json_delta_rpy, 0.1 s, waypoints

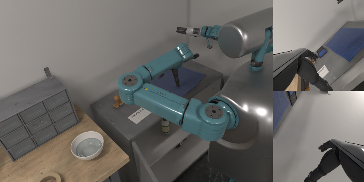R 719 -376 1072, 84 -41 -36, 53 78 33, 96, tips 15 -12 123, 21 106 124, 4 106 125. L 463 43 1043, 0 0 -100, -100 0 0, 96, tips 15 12 123, 21 -106 124, 4 -106 125. Camera -230 709 1735, 66 -44 -61, -63 -77 -12

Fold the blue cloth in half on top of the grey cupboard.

{"right": {"position": {"x": -19.4, "y": -14.0, "z": -63.3}, "rotation": {"roll": 20.0, "pitch": 23.1, "yaw": -8.1}, "thumb": {"thumb_x": -0.1, "thumb_y": 0.1, "thumb_z": 0.0}, "index": {"index_x": 0.0, "index_y": -0.1, "index_z": 0.0}}, "left": {"position": {"x": 0.1, "y": -0.3, "z": 0.3}}}
